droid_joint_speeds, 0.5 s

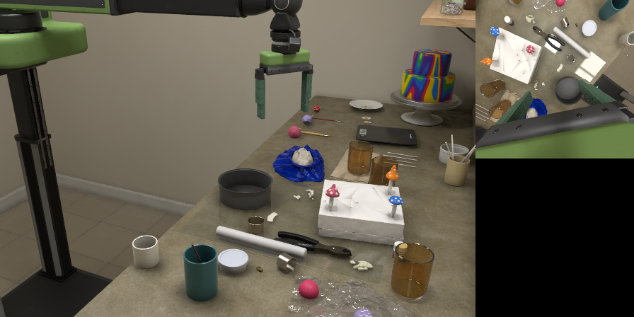R joints -1 317 1 -89 44, 889 18 296, 1 1 -100, -68 -73 -2, 110. Torso joints 962. Camera 1236 -1020 638, -38 84 -40, 91 41 0

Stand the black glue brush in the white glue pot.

[0.55, 0.071, -0.01, 0.01, 0.28, 0.00, 0.000]
